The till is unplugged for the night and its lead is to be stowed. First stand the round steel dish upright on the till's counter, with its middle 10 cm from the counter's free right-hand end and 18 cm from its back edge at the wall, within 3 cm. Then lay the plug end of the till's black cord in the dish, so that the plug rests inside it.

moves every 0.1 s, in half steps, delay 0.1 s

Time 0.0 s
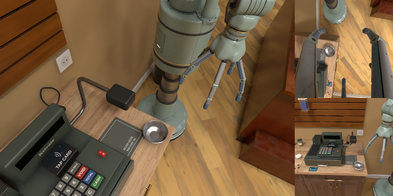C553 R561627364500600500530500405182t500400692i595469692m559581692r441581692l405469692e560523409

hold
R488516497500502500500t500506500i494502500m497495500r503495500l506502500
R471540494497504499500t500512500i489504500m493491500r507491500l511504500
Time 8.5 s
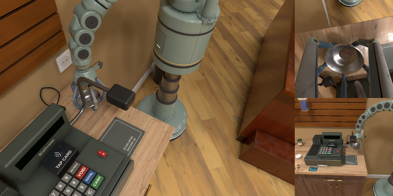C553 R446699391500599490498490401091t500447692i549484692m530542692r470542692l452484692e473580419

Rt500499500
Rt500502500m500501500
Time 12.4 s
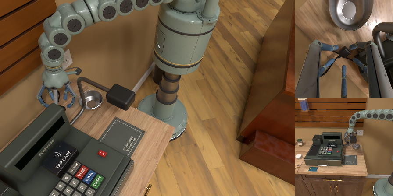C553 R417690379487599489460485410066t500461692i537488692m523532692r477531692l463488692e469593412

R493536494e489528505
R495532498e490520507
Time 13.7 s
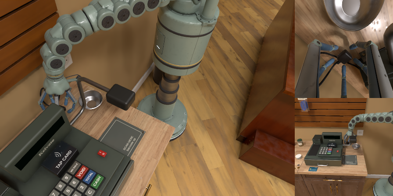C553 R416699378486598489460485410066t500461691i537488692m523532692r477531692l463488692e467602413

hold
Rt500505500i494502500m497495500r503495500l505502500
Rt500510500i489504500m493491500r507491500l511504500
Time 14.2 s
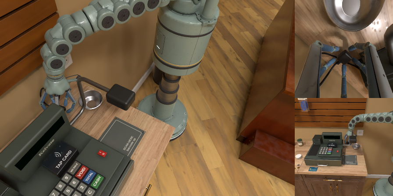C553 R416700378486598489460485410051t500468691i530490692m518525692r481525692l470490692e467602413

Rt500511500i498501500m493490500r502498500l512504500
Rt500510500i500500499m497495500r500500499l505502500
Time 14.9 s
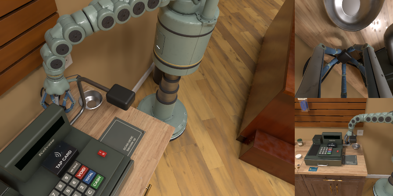C553 R416699378487598489460485410037t500476691i527491692m514519692r484522692l478493691e467602413

Rr516479491
Rm486480491l523507491
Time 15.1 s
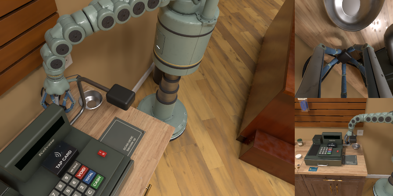C553 R416700378487598489460485410036t500477691i527491692m513518691r484521691l479493691e467602413

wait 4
R500498500
hold
hold
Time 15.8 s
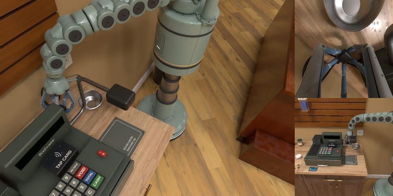C553 R416699378487599489460485410036t500477691i527491692m513518691r484521691l479493691e467602413

hold
R506474508t500518493i473508490m487479491l523506491
R516450519500498500500i473508490m487479491r515480492l523506491
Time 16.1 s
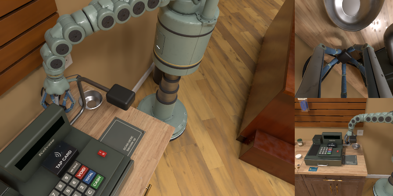C553 R416699378487599489460485410036t500477691i527491692m513518691r484521691l479493691e467602413

R528436536501496502500i472508490m487479491l523506491
R542444551504494498500i472508490m487479491l523506491e523404525
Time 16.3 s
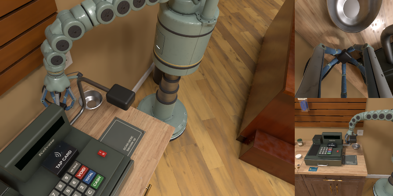C553 R417695380486598489461484409036t500477691i527491692m513518691r484521691l479493691e467593414

R551452558503494496500i473508491m487479491r515479492l523506491
R557458555503492496500m487479491l523506491
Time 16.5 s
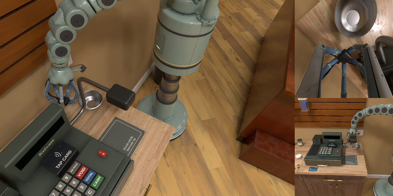C553 R420690384486598489462484409036t500477691i527491692m513518691r484521691l479493691e469582417

R559464552504492498500m487479491l523506491
R562472542505492497500i473508490m487479490l523506490
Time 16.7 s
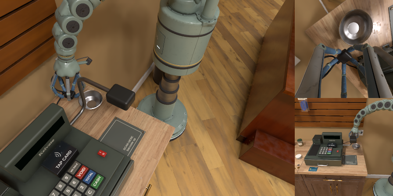C553 R428685391487598488465484408036t500477691i527491692m513518691r484521692l479493691e471573422

R563482526505492496500i473508490m487479490l523505490
R555492510505494496500i473508490m487479490l523505490
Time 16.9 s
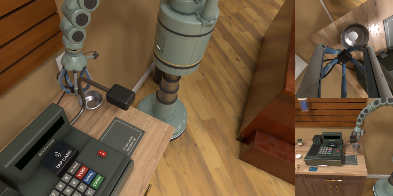C553 R433682394487598489467485407036t500477691i527491692m513518691r484521692l479493691e473566426

R546502494503494496500i473508490m488479491l523505491
R538506482503496496500i473508490m488479491l523505491
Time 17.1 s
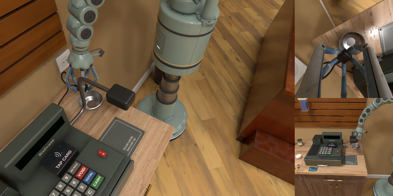C553 R439681396488599489470486406036t500477691i527491692m513518691r484521692l479493691e475563427

R523506478501498497500i473508490m488479491l523505491
R517506479502498499500i473508490m488478491l523505491
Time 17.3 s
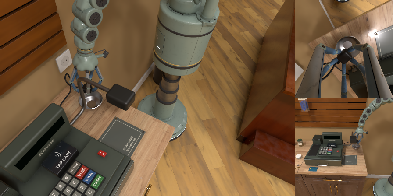C553 R445682395489599490472487405036t500477691i527491692m513518691r484521692l479493691e477563425

Ri473508490m488478491l523505491
R503500496i473508490m488478491l523505491
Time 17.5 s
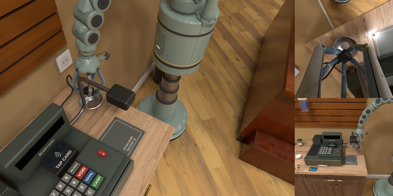C553 R447683392490599491473488404036t500477691i527491692m513518691r484521692l479493691e478563423

Ri473507491m488478491l523505491
Ri473507491m488478491l523504491
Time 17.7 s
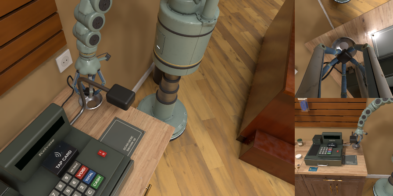C553 R448683392490599491473489404036t500477691i527491692m513518691r484521692l479493691e478563422

Ri473507491m488478491r515480492l523504491
R500512500i473507490m488478491r515480492l523504491
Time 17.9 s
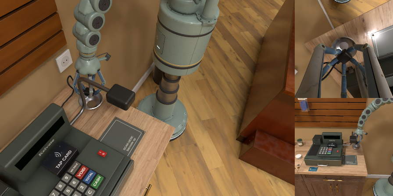C553 R448683392490599491473488404036t500477691i527491692m513518691r484521692l479493691e478563422

R500538500i473507490m488478491r515480492l523504491
R500552500i473507490m488478491r515480492l523504491
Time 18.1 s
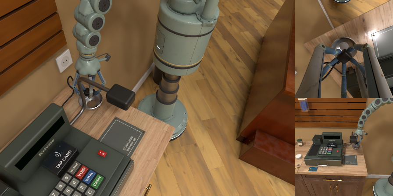C553 R448685392490599491473488404036t500477691i527491692m513518691r484521692l479493691e478564422

R501552502i473507490m488478491r515480492l523504491
R503542501i473507490m489478491r515480492l523504491
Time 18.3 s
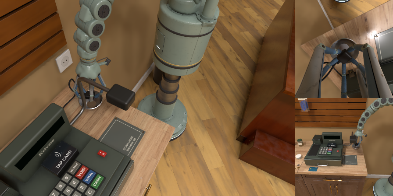C553 R447689392490599491473489404036t500477691i527491692m513518691r484521692l479493691e477569421

R503532501i473507490m489478491r515480492l523504491
R501520502i473507490m489478491r515480492l523504491
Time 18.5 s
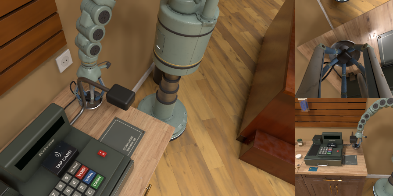C553 R447694392490599491473489404036t500477691i527491692m513518691r484521692l479493691e477573420

Rt500518493i473507490m489478491r515480492l523504491
Ri473507490m489478491r515481492l523504491
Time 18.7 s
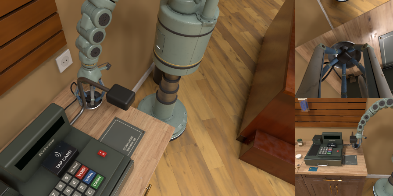C553 R447696392490599491473488404036t500477691i527491692m513518691r484521692l479493691e477574419

Ri473507490m489478491r515481492l523504491
Ri473507490m489478491r515481492l523504491
Rt500514495i479505494m491483494r511485495l518503494
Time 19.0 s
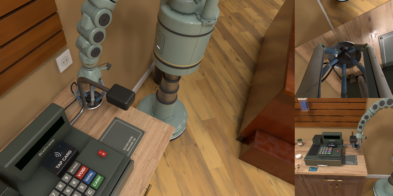C553 R447696392489599491473488404036t500477691i527491692m513519691r484522692l479493691e477575419

Rt500505498i493502498m497494498r504495498l506501498
Rt500499500i501500500m500501500r500501500l499500500
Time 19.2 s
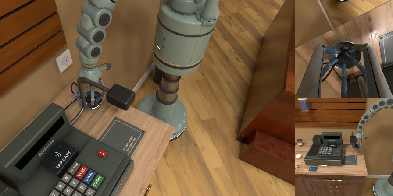C553 R447696392489599491473488404037t500477691i527491692m514519692r484522692l479493691e477575419

Rt500499500i501500500m501501500r499501500l499500500
Rt500498500i501500500m501501500r499501500l499500500
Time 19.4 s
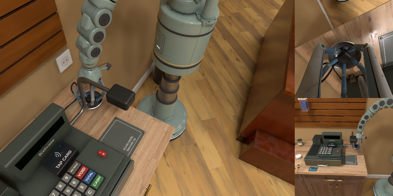C553 R447696392489599491473488404039t500475691i528491692m515520692r483523692l478493691e477575419

Rt500498500i502499500m501501500r499501500l498499500
Rt500495500i505498500m504505500r497504500l493498500
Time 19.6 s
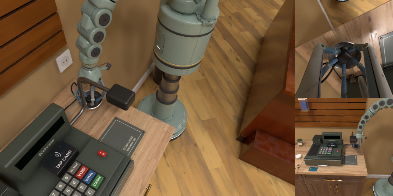C553 R447696392489599491473488404041t500474691i529491692m515521692r483523692l477493692e477575419

Rt500491500i509497499m506509499r495507499l487496499
Rt500492500i507498499r496505499
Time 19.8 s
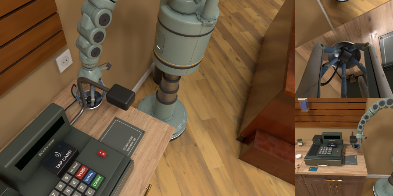C553 R447696392489599491473488404047t500471691i532490692m517523692r481526692l473491691e477575419

Ri504499499l494498500
R502500499t500498500i502499500
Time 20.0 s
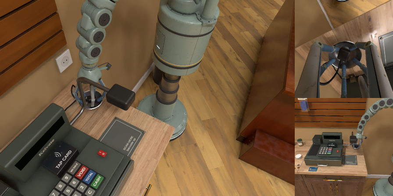C553 R447696392489599491473488404057t500466691i535489691m520528691r479529691l466489691e477575419

R502498499l500500501
hold
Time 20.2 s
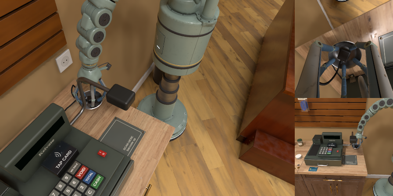C553 R447696392490599491473488404060t500464691i535489691m521529691r478530691l465489691e477574419

R500498500
Ri503499500
Ri502499501
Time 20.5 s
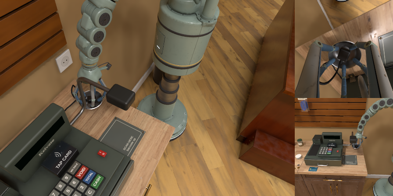C553 R448696392490599491473488404060t500464691i536488691m521529691r478530691l465489692e477574419

hold
hold
hold
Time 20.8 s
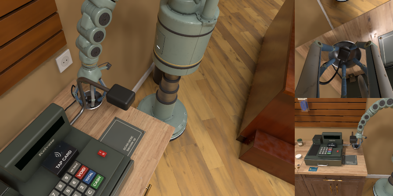C553 R448696392490599491473488404060t500464691i537488692m521529691r478530691l465489692e477574419

R502482504t500497500i504499500m502502500r498502500l497499500
R505460506i505498500
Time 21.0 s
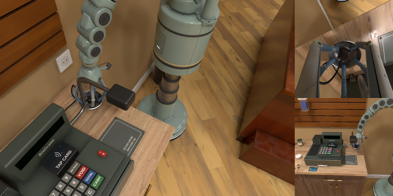C553 R448696392490599491473488404060t500464691i537488692m521529691r478530691l465489692e477574419

R509440515i502499500
R513432527i498501500
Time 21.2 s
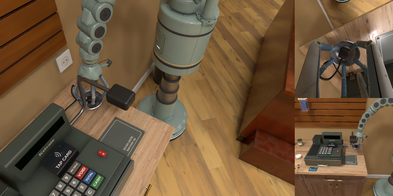C553 R449690393489599491473488404065t500461691i540487692m523531691r477531691l463488692e477570421

R521436545
R525442554
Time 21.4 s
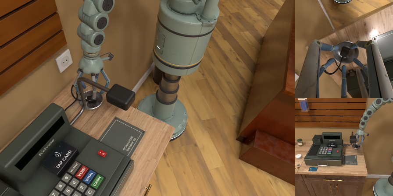C553 R450683396489599491473488404066t500461691i539487692m523532691r477532691l463488692e478564424

R526452552
R521458545
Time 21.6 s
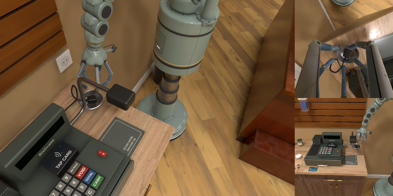C553 R453677402488599490473488404066t500461691i538488692m523532691r477532691l463488692e480556429

R520466537
R514472529
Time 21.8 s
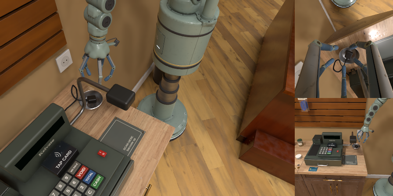C553 R455673407488599490473488404066t500461691i538488692m523532691r477532691l463488692e482551433

R509486515
R503494505
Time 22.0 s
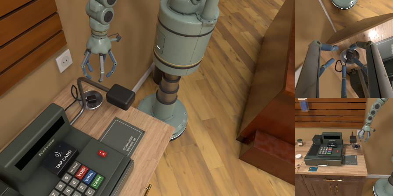C553 R457671409489599491473488404066t500461691i538488692m523532691r477532691l463488692e483548436

hold
hold
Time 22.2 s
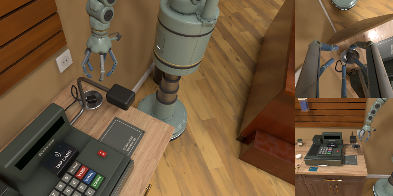C553 R457671410489599491473488404066t500461691i538488692m523532691r477532691l463488692e483547437

hold
hold
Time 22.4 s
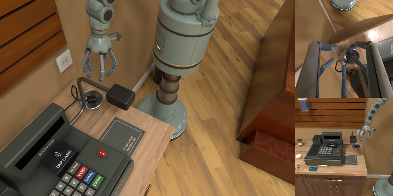C553 R457671410489599491473488404066t500461691i538488692m523532691r477532691l463488692e483547437

hold
hold
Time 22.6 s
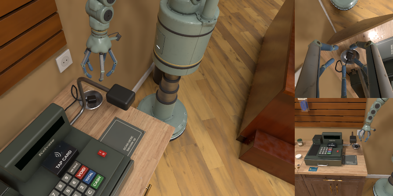C553 R457671410489599491473488404066t500461691i538488692m523532691r477532691l463488692e483548437

hold
hold
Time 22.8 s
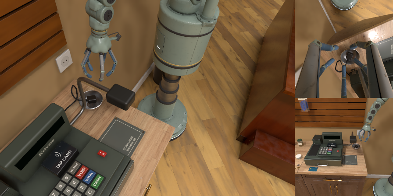C553 R457671410490599491473488404066t500461691i538488692m523532691r477532691l463488692e483548437

hold
hold
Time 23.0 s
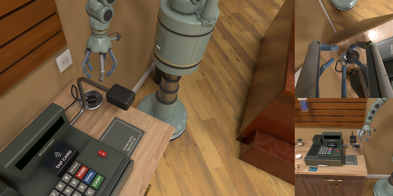C553 R457671410489599491473488404066t500461691i538488692m523532691r477532691l463488692e483548437

done
